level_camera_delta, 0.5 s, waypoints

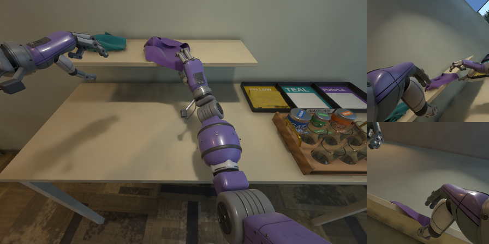R -11 256 549, -41 12 90, -5 -99 11, 55, tips 15 12 124, 24 82 125, 6 82 126, -10 40 66. L -245 192 415, 39 73 55, -43 68 -60, 55, tips 15 -12 124, 24 -81 126, 7 -82 125, -10 -40 66. Base. Head 0 46. Camera 1294, 0 72 70, 100 0 0

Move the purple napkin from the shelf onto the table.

R498492501500500500485t500508500i499493500m500493499r500500501 L500500500500500500501t500500500i500501500m500501500r500500500
